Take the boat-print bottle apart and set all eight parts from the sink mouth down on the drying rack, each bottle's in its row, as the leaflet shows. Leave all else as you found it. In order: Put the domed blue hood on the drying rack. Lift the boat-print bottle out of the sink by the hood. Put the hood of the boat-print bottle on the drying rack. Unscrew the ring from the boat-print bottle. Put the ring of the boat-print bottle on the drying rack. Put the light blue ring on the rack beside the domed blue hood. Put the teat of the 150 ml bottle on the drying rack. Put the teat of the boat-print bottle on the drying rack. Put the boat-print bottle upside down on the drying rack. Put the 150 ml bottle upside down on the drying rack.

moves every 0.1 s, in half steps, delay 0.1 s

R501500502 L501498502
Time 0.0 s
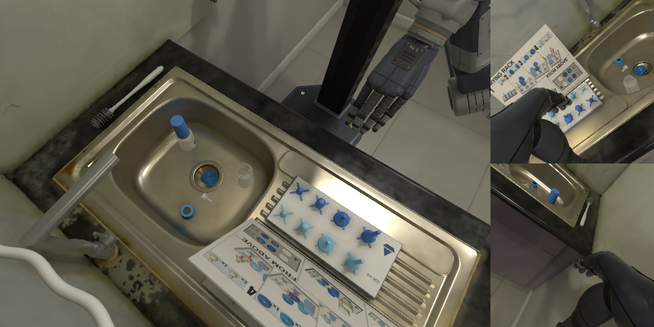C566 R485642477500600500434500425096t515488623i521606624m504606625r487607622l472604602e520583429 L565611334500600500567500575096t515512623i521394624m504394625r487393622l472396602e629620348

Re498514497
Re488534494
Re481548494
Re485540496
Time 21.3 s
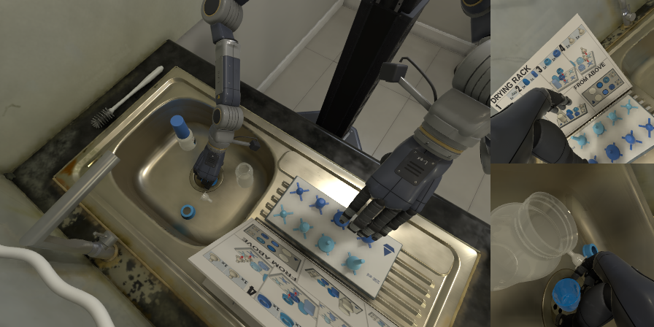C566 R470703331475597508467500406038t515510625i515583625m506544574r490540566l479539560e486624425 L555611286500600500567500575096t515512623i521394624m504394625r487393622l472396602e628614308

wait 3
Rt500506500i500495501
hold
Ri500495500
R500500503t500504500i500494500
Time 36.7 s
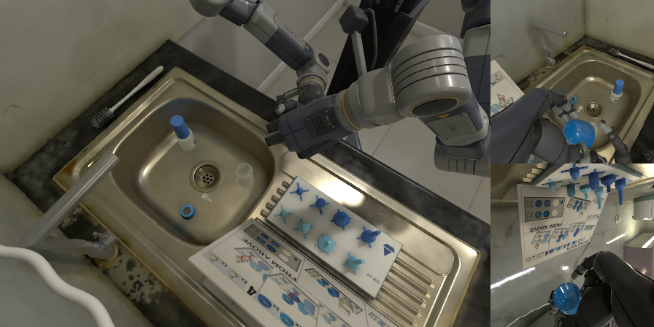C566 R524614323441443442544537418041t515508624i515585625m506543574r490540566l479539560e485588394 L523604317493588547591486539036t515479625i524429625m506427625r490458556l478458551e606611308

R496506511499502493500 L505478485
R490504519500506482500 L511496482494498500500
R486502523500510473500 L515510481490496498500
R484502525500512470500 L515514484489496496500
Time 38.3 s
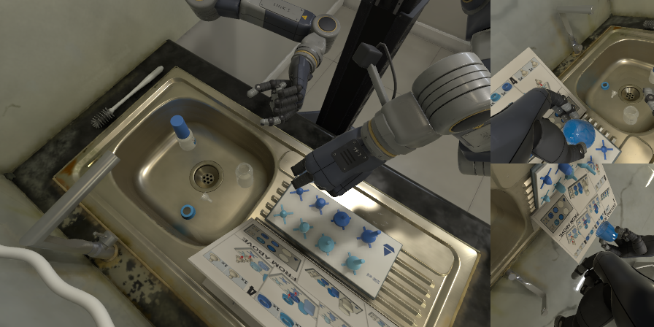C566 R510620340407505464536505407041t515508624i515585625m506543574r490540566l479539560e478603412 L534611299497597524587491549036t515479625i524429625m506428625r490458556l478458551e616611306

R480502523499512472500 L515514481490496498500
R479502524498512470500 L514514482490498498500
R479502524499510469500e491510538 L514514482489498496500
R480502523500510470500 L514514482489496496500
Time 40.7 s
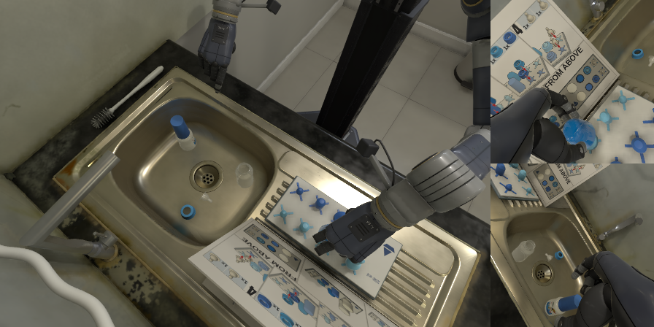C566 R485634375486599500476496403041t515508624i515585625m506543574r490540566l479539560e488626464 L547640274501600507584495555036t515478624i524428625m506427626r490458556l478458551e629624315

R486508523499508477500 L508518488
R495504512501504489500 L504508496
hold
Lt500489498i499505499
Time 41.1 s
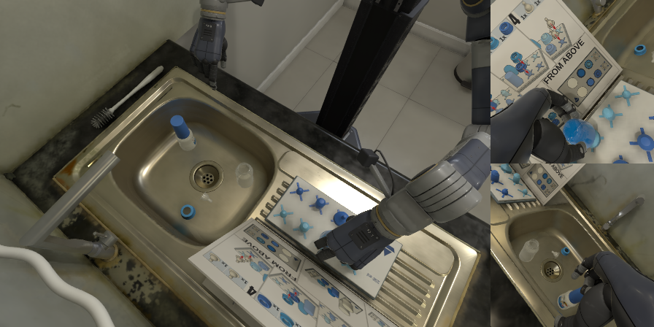C566 R483636378500600500471500404041t515508624i515585625m506543574r490540566l479539560e491627468 L548644272501600507584495555035t515478624i524429626m506427625r490457556l478458551e630625316

Lm500507498
hold
L501498501
Lt501488498
hold
L503498500
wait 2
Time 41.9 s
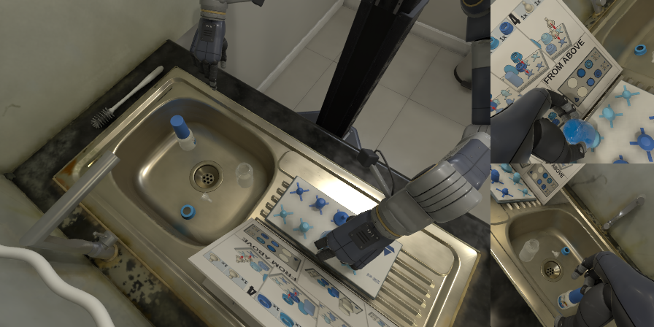C566 R483636378500600500471500404041t515508624i515585625m506543574r490540566l479539560e491627468 L548644272501600507584495555035t515478625i524429625m506427625r490457556l478458551e630625316

hold
L501510501
L501522501
L501526501
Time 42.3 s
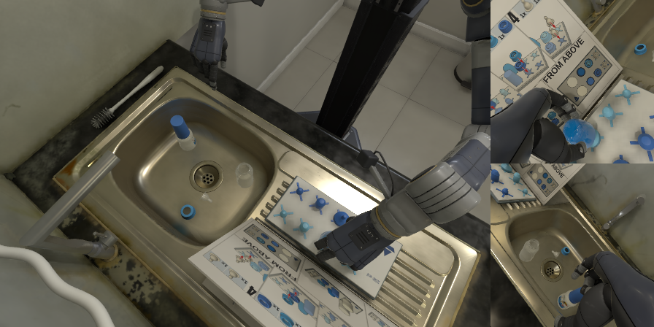C566 R483636378500600500471500404041t515508624i515585625m506543574r490540566l479539560e491627468 L548645272501600507584495555035t515478625i524429625m506427625r490457556l478458551e630625317

L503526500
L503526500e505506506
L501524501
L501512501
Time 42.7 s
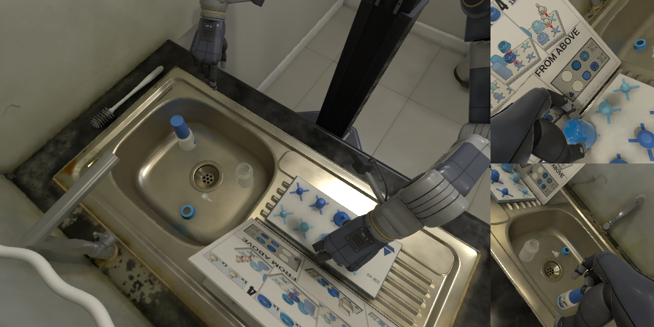C566 R483636378500600500471500404041t515508624i515585625m506543574r490540566l479539560e491627468 L548651271501600507584495555035t515478625i524429625m506427625r490457556l478458551e631628319

hold
hold
L501500501
L501502501
L501506501
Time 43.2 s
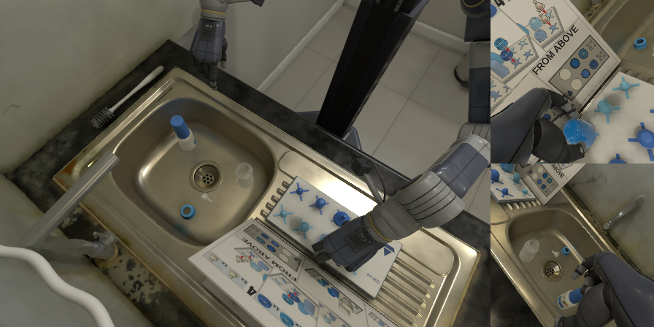C566 R483636378500600500471500404041t515508624i515585625m506543574r490540566l479539560e491627468 L548653271501600507584495555035t515478625i524429625m506428625r490457556l478458551e631628320

L501508501
L501508501
L501506501
L501506501
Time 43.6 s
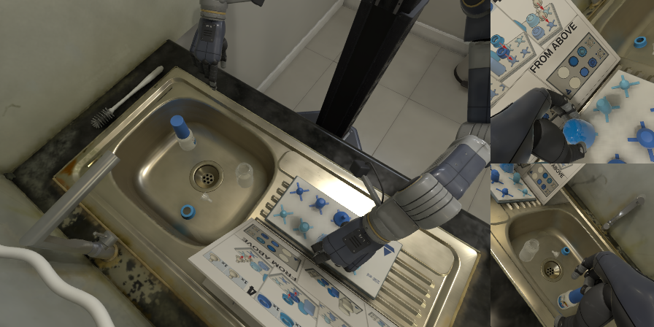C566 R483636378500600500471500404041t515508624i515585625m506543574r490540566l479539560e491627468 L548654271501600507584495555035t515478625i524429625m506427625r490457556l478458551e631629320

L501506501
L501498501
hold
hold
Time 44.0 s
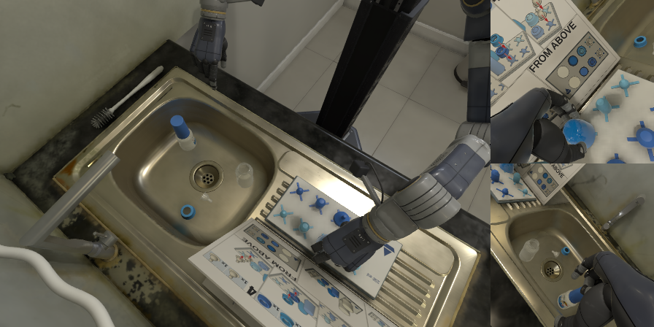C566 R483636378500600500471500404041t515508624i515585625m506543574r490540566l479539560e491627468 L548655271501600507584495555035t516478625i524429625m506428625r490457556l478458551e631629320

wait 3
Lt500490498i499504500m500505499
Lt500496500i500501500m500502500
Lt500501500i500499500m500499500
Lt500502500i500498500m500498500
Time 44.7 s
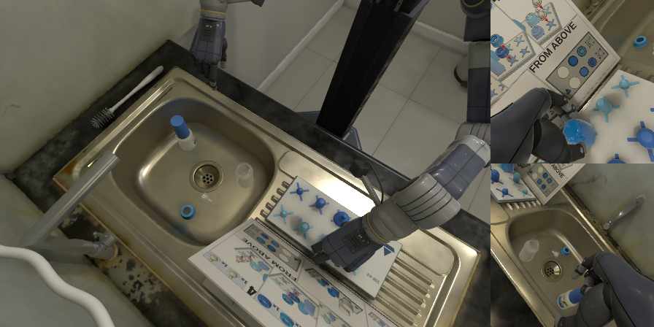C566 R483636378500600500471500404041t515508624i515585625m506543574r490540566l479539560e491627468 L548655271501600507584495555036t515479625i524429626m506427625r490457556l478458551e631629320

Lt500503500i500497500m500497500
Lt500504500i500496500m500496500
Lt500509500i500491500m500492500r500501502l500500502
Lt500507500r500502506l501502505
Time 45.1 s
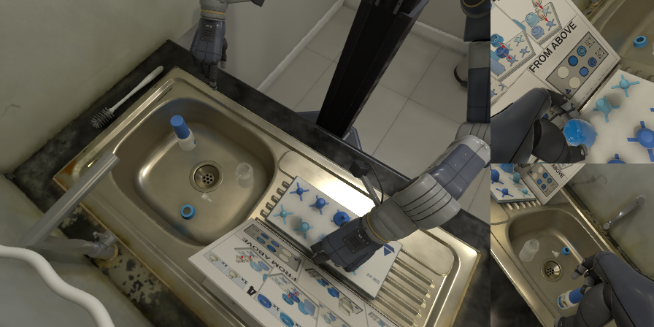C566 R483636378500600500471500404041t515508624i515585625m506543574r490540566l479539560e491627468 L548655271501600507584495555043t515482625i524425626m506424625r490457556l478458551e631629320

Lr500501504l500501503
Ll501502505
Lr500502504
hold
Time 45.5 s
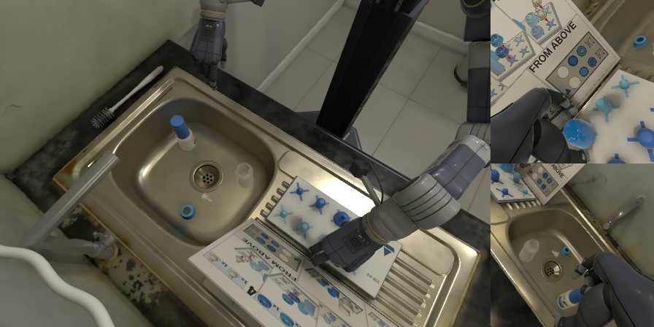C566 R483636378500600500471500404041t515508624i515585625m506543574r490540566l479539560e491627468 L548655271501600507584495555056t515489625i524418626m506418625r490459560l478460556e631629320

Ll500500502
Lr500500502
hold
Lr500499501
Rt500499501i500503501m500500504 Lr500499501
Rt500493501i503510501m499504521
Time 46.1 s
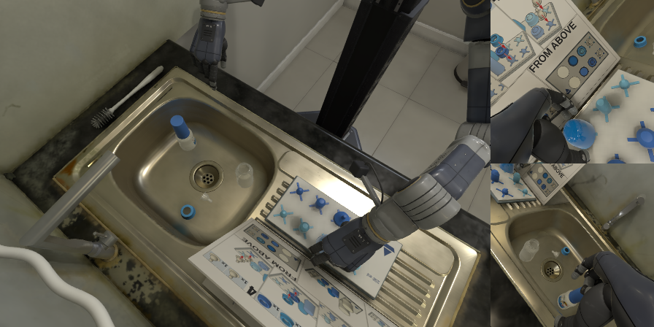C566 R483636378500600500471500404041t515508624i515585625m506543574r490540566l479539560e491627468 L548655271501600507584495555057t515489625i524418626m506418625r490460565l478461559e631629320

Rt500486500i505513501m498526543
Rt500483498i506516498m499550543
Ri506510498m501556527
Rm502534507
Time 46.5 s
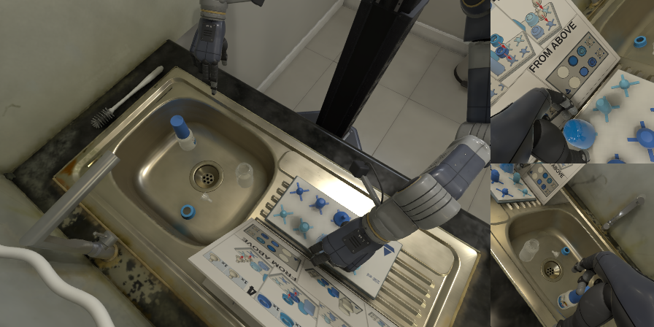C566 R483636378500600500471500404075t515494625i520601626m504568618r490540566l479539560e491627468 L548655271501600507584495555057t515489625i524418626m506418625r490460566l478461559e631629320

Ri502503499m501517500
hold
hold
R499500501t500502500i500499500m500499500 L503498500
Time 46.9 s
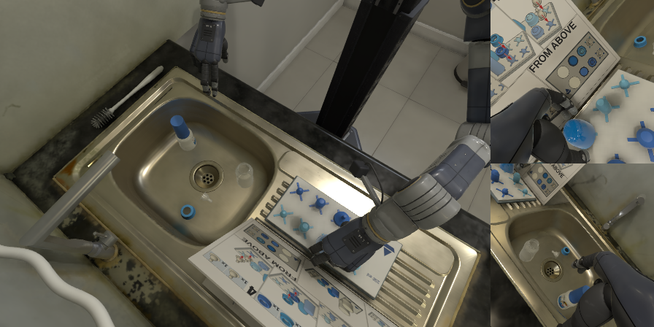C566 R483636378500600500471500404096t515489623i524605625m506604625r490540566l479539560e491627468 L548655271501600507584495555057t515489625i524418626m506418625r490460566l478461559e631629320

R483506496500502500500t500514501i500490501m500490500 L501492501
R467512489500504500500t500516501i500488500m500488500 L501484501
R459514483500504500500t500514500i500491499m500488500 L501480501
R459514483500504500500t500506500i500491499m500489500 L501480501
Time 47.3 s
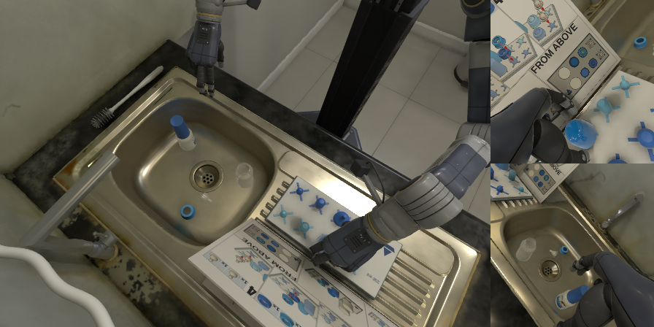C566 R480637377500600500470500405081t515500624i524595626m506597625r490540566l479539560e491627467 L548653271501600507584495555057t515489625i524418626m506418625r490460566l478461559e631629320

R460514485499504501500t500503500i500494500m500495500 L501480501
R460516485499506501500t500502500i500498500m501500500 L501480501
R460516485t500501500i500499500m500498500 L500480503
R458514486500504500500 L500480503
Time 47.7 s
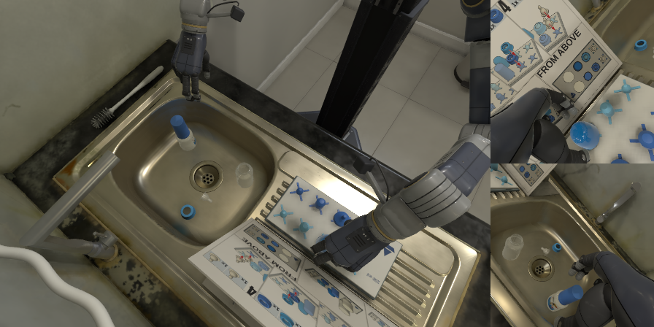C566 R471640373500600500467500406066t515507624i524587625m506588625r490540566l479539560e489627465 L548650271501600507584495555057t515489625i524418626m506418625r490460566l478461559e631627318

R458514486500506500500 L501480501
R460516485e488490489 L503480503
R465522488500502503500 L505474509497506500500
R472526490 L510466515496510501500
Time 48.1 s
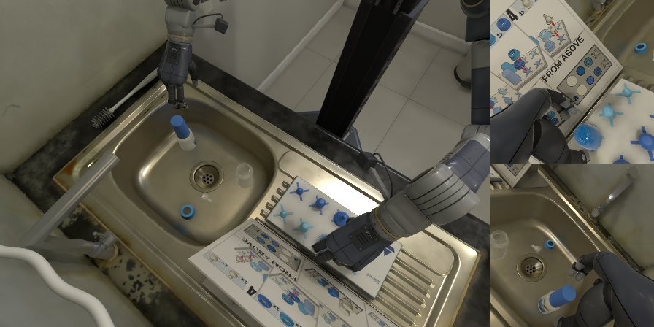C566 R461644369501600500464501407064t515507624i524587625m506586625r490540566l479539560e487625462 L548645271501600507584495555057t515489625i524418626m506418625r490460566l478461559e630626317

R475530490 L514464519496512501500
R475530490 L513464521496512501500
R475530490 L512464519496512501500
R472530490 L510464520496512501500
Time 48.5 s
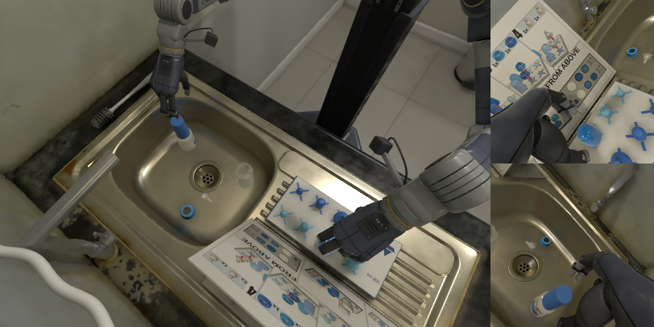C566 R454651367500600500463500407064t515507624i524587625m506586625r490540566l479539560e487626460 L550638275501600503588498548057t515489625i524418626m506418625r490460566l478461559e632624316

R472532490 L511464522496512501500e512486492
R476530491 L512466519496510501500
R486516496 L508480512499506501500
hold
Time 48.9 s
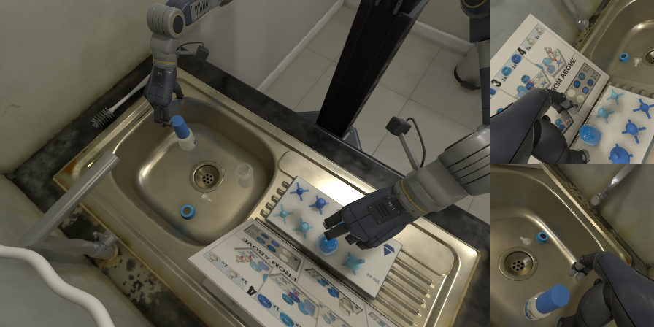C566 R449657364500600500463500407064t515507624i524587625m506586625r490540566l479539560e486626458 L552631278500600500591500541057t515489625i524418626m506418625r490460566l478461559e635622315

R501498501
hold
L501498501
hold
R501500501
R503510500
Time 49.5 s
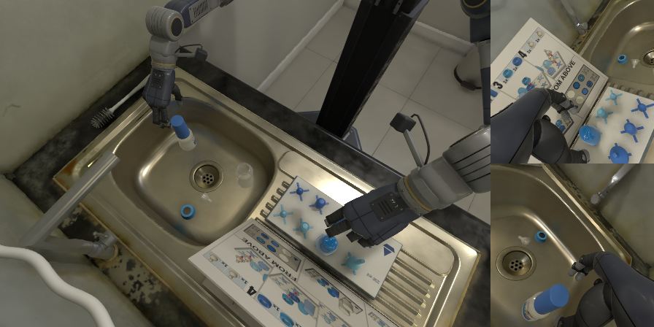C566 R448658364500600500463500407064t515507624i524587625m506586625r490540566l479539560e487626457 L552629279500600500592500539057t515489625i524418626m506418625r490460566l478461559e635622315

R503522500503500500500
R503526500
R501526499
R501526499501500501500
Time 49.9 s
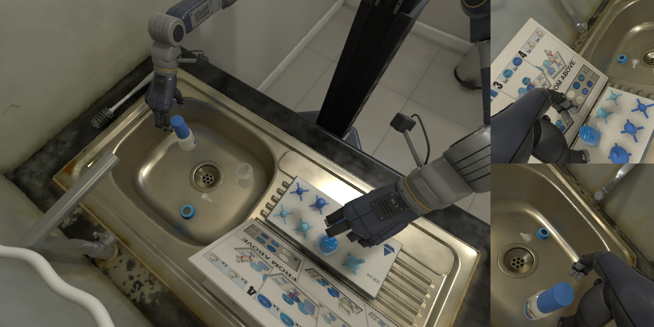C566 R448663364500600502463501407064t515507624i524587625m506586625r490540566l479539560e488627457 L552629279500600500592500539057t515489625i524418626m506418625r490460566l478461559e635622315

R503526500504500502500e499502496
R503524500e497500497
R501522501
R501514501
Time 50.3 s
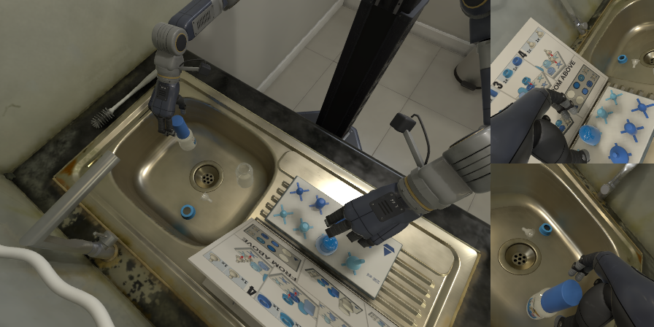C566 R448669363499600504463503407064t515507624i524587625m506586625r490540566l479539560e488628456 L552629279500600500592500539057t515489625i524418626m506418625r490460566l478461559e635622315

R501504501
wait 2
Rt500505500i500495500m500496500
Rt500506500i500494500m500495500
Ri500494500m500495500
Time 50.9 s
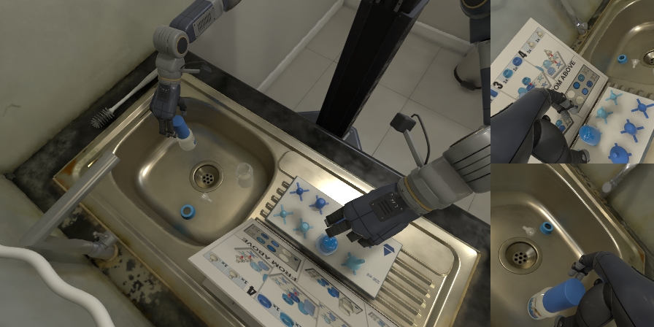C566 R448670363499600503463503407062t515508624i524585625m506585625r490540566l479539560e489629456 L552629279500600500592500539057t515489625i524418626m506418625r490460566l478461559e635622315

Rt500505500i500495500m500495500
Rt500504500i500495500m500495500
Rt500504500i500495500m500495500
Rt500504500i500496500m500495500
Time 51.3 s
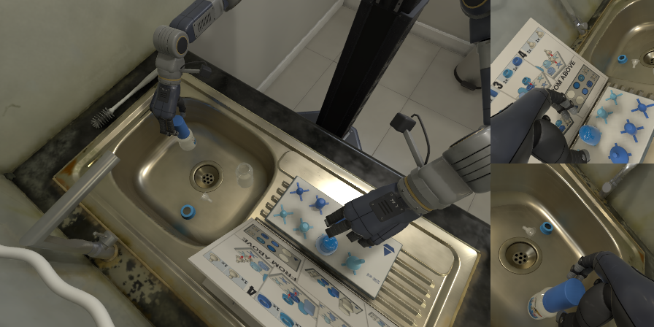C566 R448670363499600503463503407048t515515624i524578625m506578625r490540566l479539560e489629456 L552629279500600500592500539057t515489625i524418626m506418625r490460566l478461559e635622315

Rt500504500i500496500m500495500
Rt500504500i500496500m500495500
Rt500504500i500496500m500495500
Rt500499500i500501500m500495500
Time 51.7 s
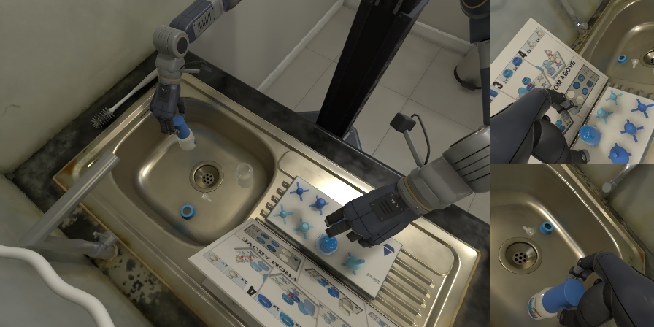C566 R448670363499600503463503407038t515519624i524573625m506572625r490540566l479539560e489629456 L552629279500600500592500539057t515489625i524418626m506418625r490460566l478461559e635622315

Rt500501500i500500501m501500500
Rt500508499i500497500m500498499r500500499l500500499
Rt501514498i499494499m500496498r500500497l500500497
Rt501508499i500496499m500497499l501500497
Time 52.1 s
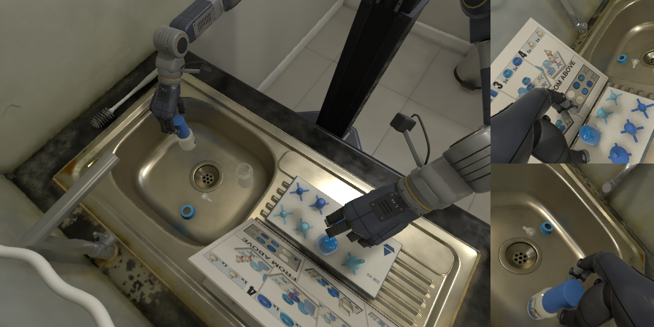C566 R448670363499600503463503407038t515519624i524573626m506570626r490540566l479539560e489629456 L552629279500600500592500539057t515489625i524418626m506418625r490460566l478461559e635622315

Rt501508499m500496499r500500497
Rt501510498i499495499m500495498r500500497l501501497
Rt501511498i499494499
Rt501513497i499493498m500493498r500500497l500500498
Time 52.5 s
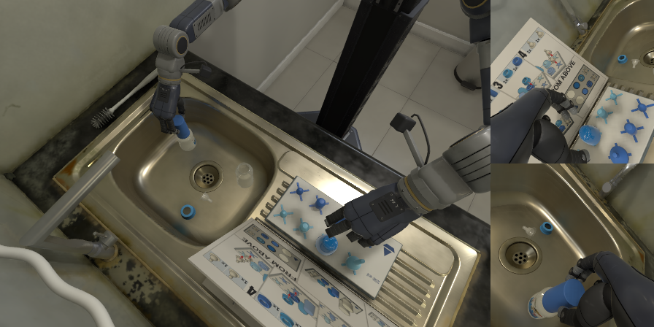C566 R448670363499600503463503407035t515521624i524572626m506570625r490540561l479540555e489629456 L552629279500600500592500539057t515489625i524418626m506418625r490460566l478461559e635622315

Rr500501497l500500498
Ri499493499l500500498
R501496501
R501492501r500501498l500501498
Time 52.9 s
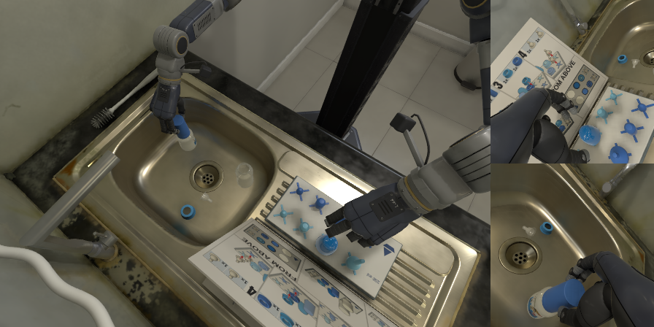C566 R448670363499600503463503407035t515521624i524572625m506570625r490541558l479540553e489629456 L552629279500600500592500539057t515489625i524418626m506418625r490460566l478461559e635622315

R501490501
R503490500503502500500
R503490500r499501499l500501499
R503490500500500500500
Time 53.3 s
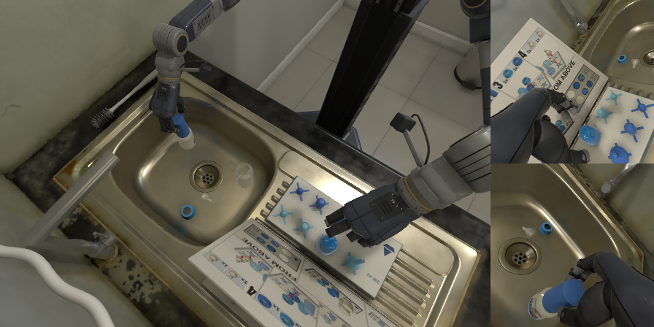C566 R448668363499600505462504407035t515521624i524572626m506570625r490541557l478541551e488629456 L552629279500600500592500539057t515489625i524418626m506418625r490460566l478461559e635622315

R503484500
R504478499
R506476498
R506476498
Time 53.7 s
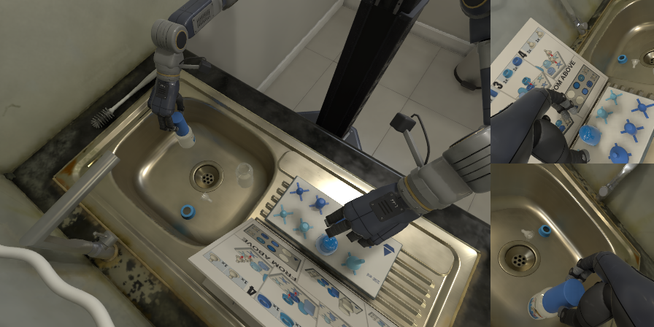C566 R449665363499600504463504407035t515521624i524572626m506570625r490542556l478542551e487628456 L552629279500600500592500539057t515489625i524418626m506418625r490460566l478461559e635622315

R506476498
R503476497
R503486500
R503494500
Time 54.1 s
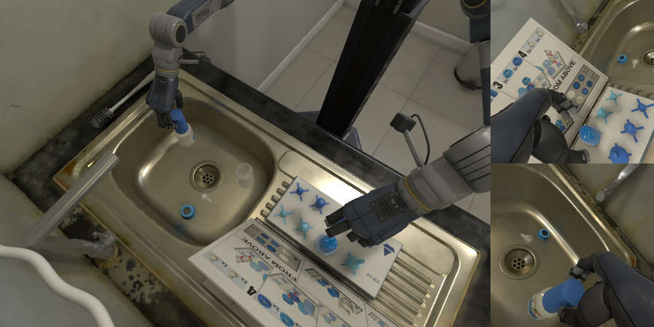C566 R449661362499600504463504407035t515521624i524572626m506570625r490542556l478542551e486626455 L552629279500600500592500539057t515489625i524418626m506418625r490460566l478461559e635622315

hold
hold
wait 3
R513478497
R525456492497498500500
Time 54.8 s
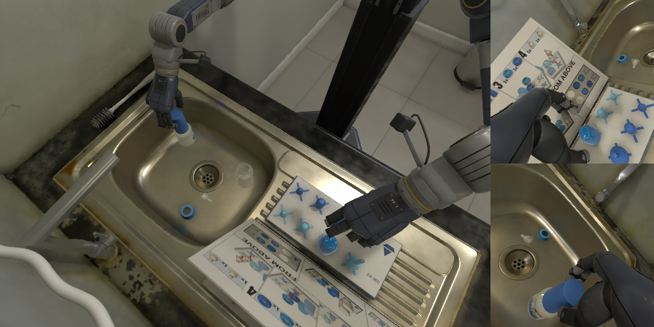C566 R449660362499600504463504407035t515521624i524572626m506570625r490542556l478542551e485626455 L552629279500600500592500539057t515489625i524418626m506418625r490460566l478461559e635622315

R529446490e483480493
R529446490499498499500
R530446489499498499500
R530446489499498499500
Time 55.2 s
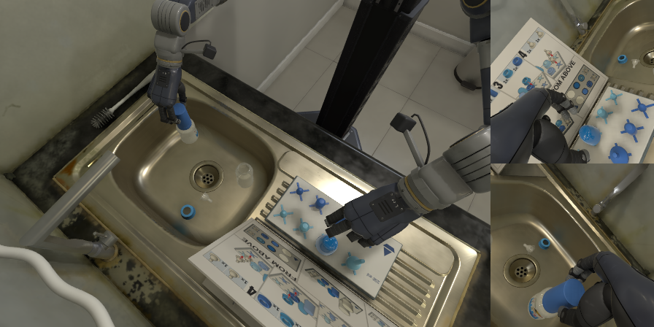C566 R455650360499600503464502407035t515521624i524572626m506570625r490542556l478542551e483623454 L552629279499600500592500539057t515489625i524418626m506418625r490460566l478461559e635622315

R529446488497498500500
R528446489497498500500
R529446490499498499500
R529450490499498499500e481474485
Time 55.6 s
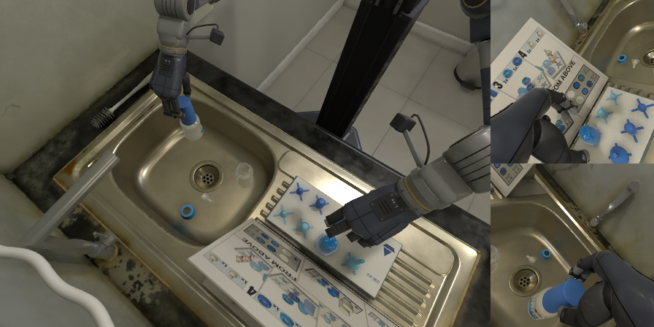C566 R461638357500600501465501406035t515521624i524572626m506570625r490542556l478542551e480619451 L552629279500600500592500539057t515489625i524418626m506418625r490460566l478461559e635622315

R539464487e485480484
R549478483e491490478
R554484479e495494473
R554486479e495494473
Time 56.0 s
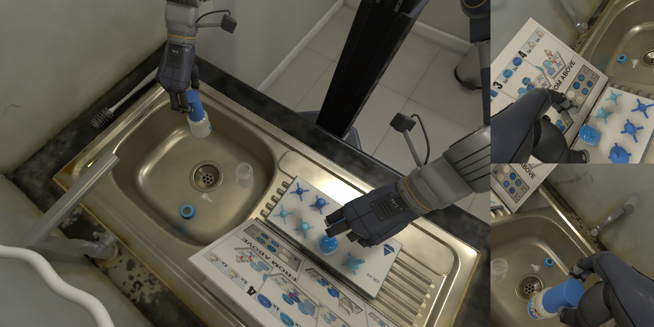C566 R469630353500600500466501406035t515521624i524572626m506570625r490542556l478542551e477615447 L552629279500600500592500539057t515489625i524418626m506418625r490460566l478461559e635622315

R555486481e495492470
R555484481e495492467
R554484479e497490463
R554486479499500499500e497490463
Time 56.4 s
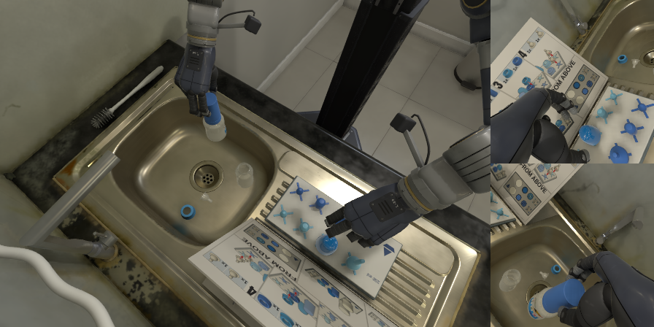C566 R479628349500600501466501406035t515521624i524572626m506570625r490542556l478542551e476613441 L552629279500600500592500539057t515489625i524418626m506418625r490460566l478461559e635622315

R554486479
R554484479
R552482480
R552484480
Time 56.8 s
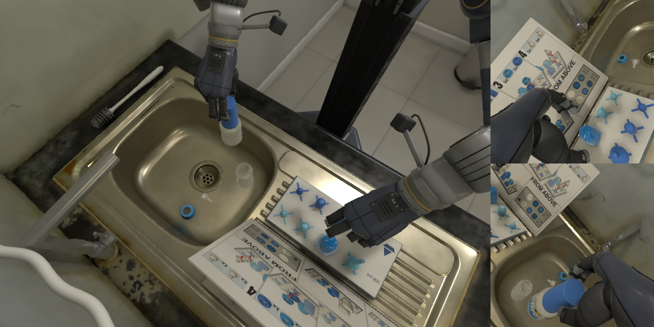C566 R492624344501600500466500406035t515521624i524572626m506570625r490542556l478542551e475611432 L552629279500600500592500539057t515489625i524418626m506418625r490460566l478461559e635622315

R554486479
R555488481
R554494482
R555502483e511490461
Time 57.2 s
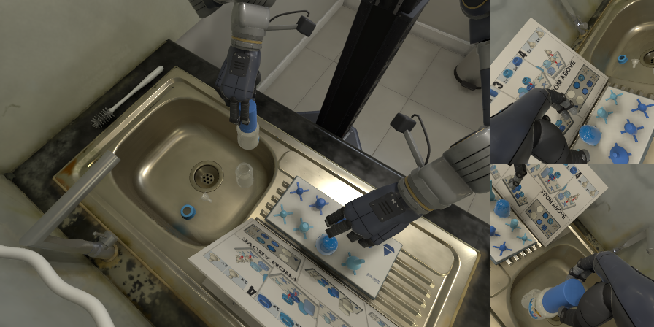C566 R504621339501600500466500406035t515521624i524572626m506570625r490542556l478542551e476609422 L552629279500600500592500539057t515489625i524418626m506418625r490460566l478461559e635622315

R555506483e512488460
R555506483
R555506483
R552506483
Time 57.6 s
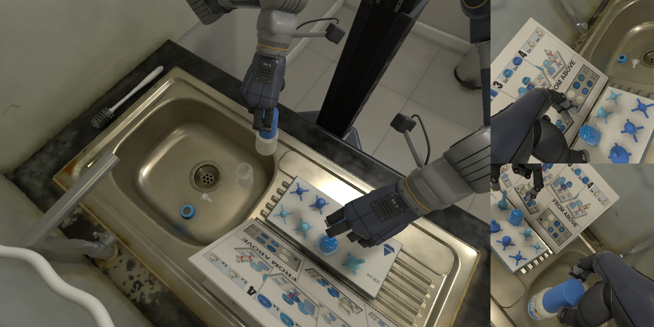C566 R516622335501600500466501406035t515521624i524572626m506570625r490542556l478542551e479607413 L552630279500600500592500539057t515489625i524418626m506418625r490460566l478461559e635622315

R552506483
R554504482
R555504483
R549506486e522490464
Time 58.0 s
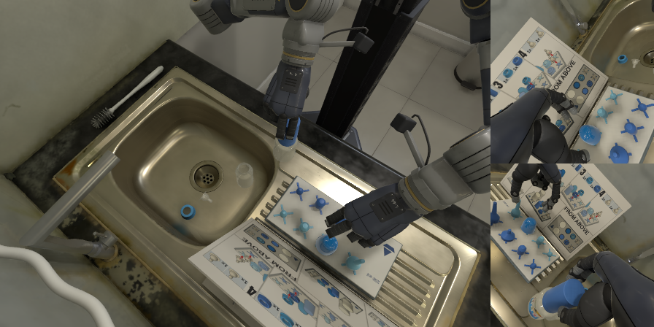C566 R527624330501600500466501406035t515521624i524572626m506570625r490542556l478542551e484606404 L552629279499600500592500539057t515489625i524418626m506418625r490460566l478461559e635622315

R530504492
hold
hold
R498498504
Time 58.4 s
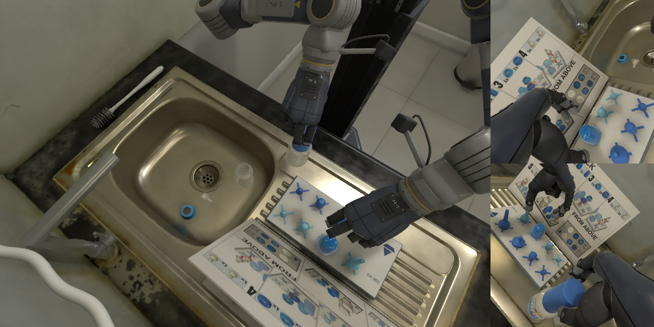C566 R534625327501600500466501406035t515521624i524572626m506570625r490542556l478542551e488605399 L553629279499600500592500539057t515489625i524418626m506418625r490460566l478461559e635622315

hold
hold
hold
R500502503
R500506503
